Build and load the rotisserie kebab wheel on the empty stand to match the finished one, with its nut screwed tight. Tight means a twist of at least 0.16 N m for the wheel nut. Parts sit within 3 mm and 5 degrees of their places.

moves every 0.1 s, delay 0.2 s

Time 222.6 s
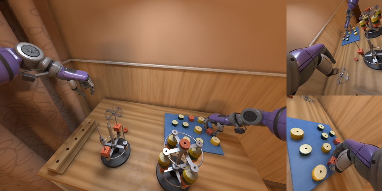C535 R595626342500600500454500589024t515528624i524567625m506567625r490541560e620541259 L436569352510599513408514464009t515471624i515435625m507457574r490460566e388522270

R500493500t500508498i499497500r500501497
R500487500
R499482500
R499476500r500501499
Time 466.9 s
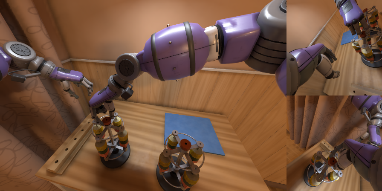C535 R467574317500600500400500504005t500532624i530561626m507544570r490541563e559505297 L432568348510599513408514464039t515480624i524426625m507426625r490460566e387520266

hold
Ri497494498
Rt505508499i497493498
Rt502504499i499496498
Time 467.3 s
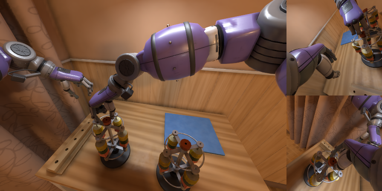C535 R467574317500600500400500504007t501531625i528562626m507544570r490541563e559505297 L432568348510599513408514464039t515480624i524426625m507426625r490460566e387520266

Rt499499499i502501499
Rt497497500i503503500
R500500500t501495500i500505500
Rt507493500i494507500
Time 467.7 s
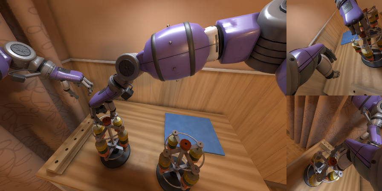C535 R467574317500600500400500504009t499530624i530564625m507544570r490541563e559505297 L432568348510599513408514464039t515480624i524426625m507426625r490460566e387520266

Rt513493500i488506500
Rt514495500i487504500
Rt498501500i501499500
Rt502500500i498501500m500499503r500499502
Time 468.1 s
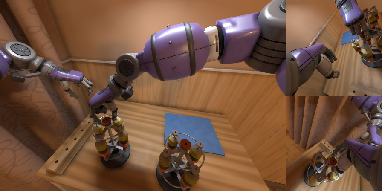C535 R467574317500600500400500504020t511522624i519571625m507544570r490541563e559505297 L432568348510599513408514464039t515480624i524426625m507426625r490460566e387520266

Rt503499500i496501500m500499505r500499503
Rt506504500i494503500
Rt503506500i497497500
Ri499495500
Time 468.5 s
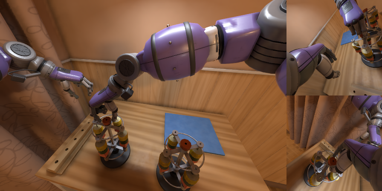C535 R467574317500600500400500504020t514523624i516573625m507543574r490540565e559505297 L432568348510599513408514464039t515480624i524426625m507426625r490460566e387520266

Rt501499500
Rt500502500i500498500
Rt501507499i501495499m500500498r500500499
Rt501512497i501492498m500500497r500500497
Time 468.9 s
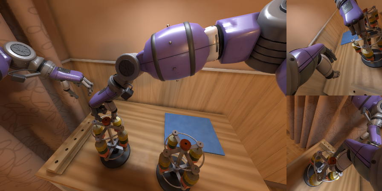C535 R467574317500600500400500504016t515525625i515570626m507543575r490540566e559505297 L432568348510599513408514464039t515480624i524426625m507426625r490460566e387520266

Rt501510497m500500497
Rt501510498i501491498m500500497r500500497
Rm500500497r500500497
Rm500500497
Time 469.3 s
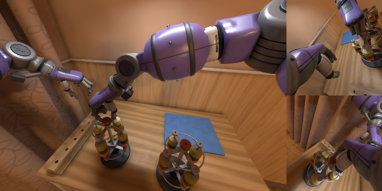C535 R467574317500600500400500504014t515527624i515569625m507543571r490540563e559505297 L432568348510599513408514464039t515480624i524426625m507426625r490460566e387520266

Rm500500497r500500497
hold
Rm500500497r500501497
hold
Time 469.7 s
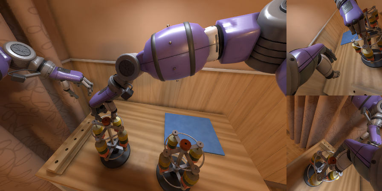C535 R467574317500600500400500504014t515527625i515569625m507543567r490540559e559505297 L432568348510599513408514464039t515480624i524426625m507426625r490460566e387520266

Rm500500497
Rm500501498r500501499
hold
hold
Rt500510498m500501499r500501499
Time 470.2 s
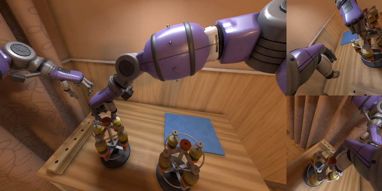C535 R467574317500600500400500504014t515527625i515569625m507545563r490543556e559505297 L432568348510599513408514464039t515480624i524426625m507426625r490460566e387520266

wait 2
Rt501507499i501493499m500500501r500500501
Rt500497500i500502500m500499502r500499502
Rt499495500i501505500m500499503r500499503
Rt494497500i506503500m500500503
Rt487501500i512499500r500500502
Rt484507500i516494500m500500502
Rt487509499i513492500m500500502r500500502
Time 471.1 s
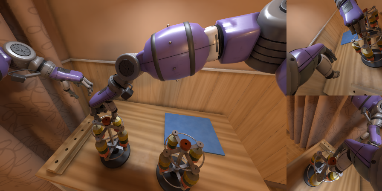C535 R467574317500600500400500504020t511523625i519573626m507545566r490542559e559505297 L432568348510599513408514464039t515480624i524426625m507426625r490460566e387520266

Rt496509499i505492499
Rt504510500i497490499m500500501
Rt508511500i493489498m500500501
Rt509507500i494493498r500499501
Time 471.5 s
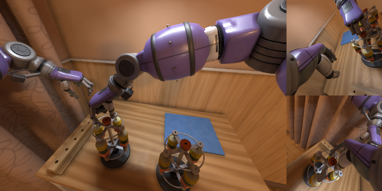C535 R467574317500600500400500504006t497533624i533564625m507545568r490542561e559505297 L432568348510599513408514464039t515480624i524426625m507426625r490460566e387520266

Rt509506500i495494498
Rt510505500i495494498
Rt511505499i494495498
Rt512505498i493495497m500500501
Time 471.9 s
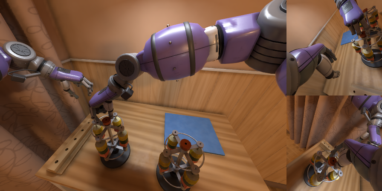C535 R467574317500600500400500504005t500534625i530563626m507545569r490541562e559505297 L432568348510599513408514464039t515480624i524426625m507426625r490460566e387520266

Rt513506498i492494497
Rt512507498i492493498
Rt511509498i492492498
Rt510510497
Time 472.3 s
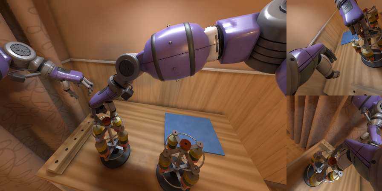C535 R467574317500600500400500504012t507528625i522567625m507545570r490541562e559506297 L432568348510599513408514464039t515480624i524426625m507426625r490460566e387520266

Rt505500499i497501500
Rt503497499i499504500
Rt501496500i499505500
Rt497497500i502504500
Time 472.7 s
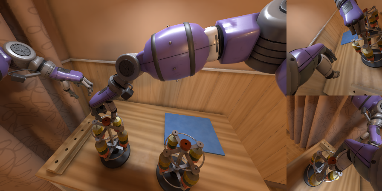C535 R467574317500600500400500504016t515526625i515569626m507545570r490541562e559506297 L432568348510599513408514464039t515480624i524426625m507426625r490460566e387520266

Rt490500500i510501500
Rt483505500i516495500
Rt483509500i516492500r500500501
Rt491510499i509491499
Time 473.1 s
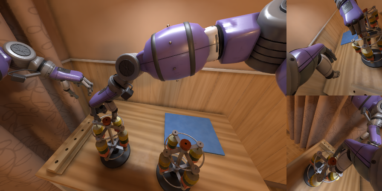C535 R467574317500600500400500504020t509523625i521573626m507545570r490541562e559505297 L432568348510599513408514464039t515480624i524426625m507426625r490460566e387520266

Rt500510500i500491499
Rt507511500i495490498
Rt508510500i494490498
Rt509506500i495494498
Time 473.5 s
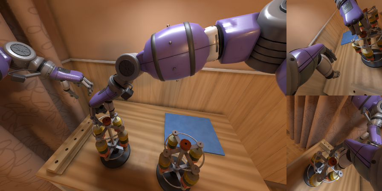C535 R467574317500600500400500504004t497534625i532562625m507545570r490541562e559505297 L432568348510599513408514464039t515480624i524426625m507426625r490460566e387520266

Rt509505500i494494498
Rt511504499i494495498
Rt511505499i493495498
Rt512506498i492495498
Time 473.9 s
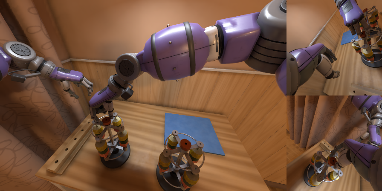C535 R467574317500600500400500504005t500534625i529563625m507545570r490541563e559505297 L432568348510599513408514464039t515480624i524426625m507426625r490460566e387520266

Rt513507498i492494498
Rt513508498i493493498
Rt511510497i495492498
Rt508511497
